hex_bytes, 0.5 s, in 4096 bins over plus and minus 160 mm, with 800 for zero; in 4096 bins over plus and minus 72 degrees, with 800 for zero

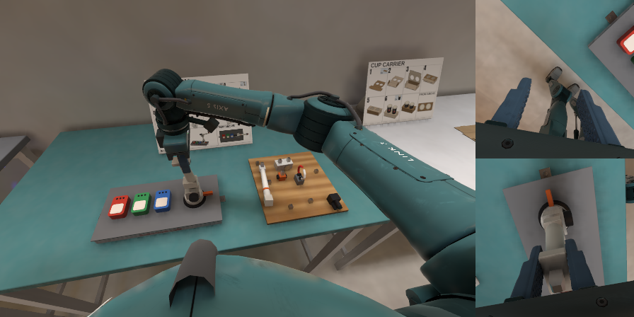R -140 366 343, 0 100 0, 17 0 -99, 26. L -461 304 125, 0 100 0, 75 0 66, 55. Base. Head -10 45. Camera 552, 0 71 71, 100 0 0

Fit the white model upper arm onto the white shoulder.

7FD8028BE800800800CAD80080080080080080080E800800800800800
